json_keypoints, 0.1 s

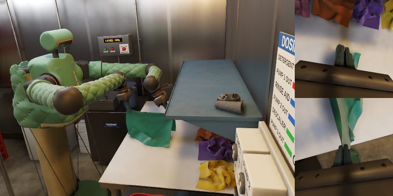R 568 -64 1074, 23 0 -97, 0 -100 0, 2. L 825 -64 1071, 50 0 -86, 1 -100 1, 3. Base. Camera 1105 -1336 1646, -29 89 -34, 96 28 -8
{"right": {"points": [540.9, -64.2, 1190.9, 568.4, -53.1, 1074.1, 568.4, -75.5, 1074.1]}, "left": {"points": [764.8, -63.5, 1174.7, 825.2, -75.1, 1071.0, 825.0, -52.1, 1070.9]}, "base": [0.0, 0.0, 0.000]}

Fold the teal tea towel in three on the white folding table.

{"right": {"points": [538.5, -46.4, 1213.4, 565.6, -36.1, 1096.5, 566.0, -56.1, 1096.5]}, "left": {"points": [761.4, -42.3, 1198.9, 823.4, -53.5, 1095.9, 822.7, -27.6, 1096.0]}}
